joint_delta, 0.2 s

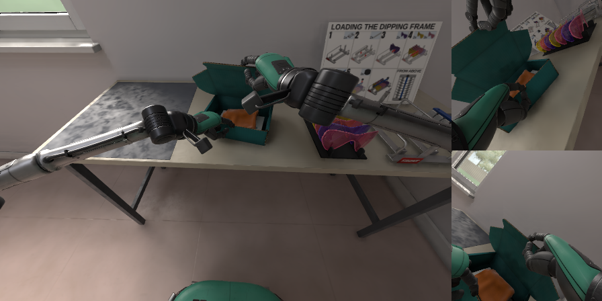R joints 90 50 -74 124 17 -57 70, 597 -42 192, 62 22 -76, 71 25 66, 0, tips 33 78 94, 30 111 120, 5 40 64, -10 38 59, -22 37 54. L joints 76 52 -72 117 43 -46 38, 562 55 34, 25 -18 -95, -78 55 -31, 0, tips 32 -78 95, 29 -111 121, 5 -40 64, -10 -37 58, -22 -37 55. Torso joints 156. Base. Head 3 34. Camera 191 5 391, 67 5 -74, 6 -100 -1

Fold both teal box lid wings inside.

R496510500493503532492500t500501500i499495502m500500500r500500500l501500500 L493503502513486493515500t500500500i501505501m500500500r500500500l500500499 B500500500 E501500
